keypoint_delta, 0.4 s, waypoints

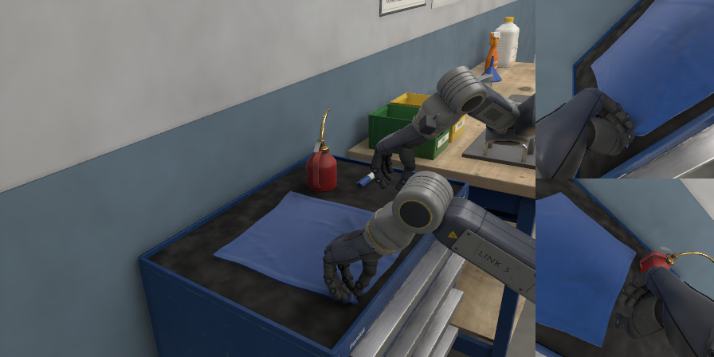R 239 419 861, 0 100 1, -83 0 56, 17, tips 15 32 124, 21 63 125, 4 64 125, -13 65 122, -28 67 109. L 116 499 624, 0 100 0, 76 0 -64, 0, tips 16 -39 124, 22 -54 125, 4 -53 124, -12 -48 122, -28 -50 109. Camera 515, -3 41 91, 100 6 0

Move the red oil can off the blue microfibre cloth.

R524542477504499496497499502t499497501i500501500m500501500r500500500l500500500 L500502500505500497498500503t500492497i499505498m500501499r500500500l500500500
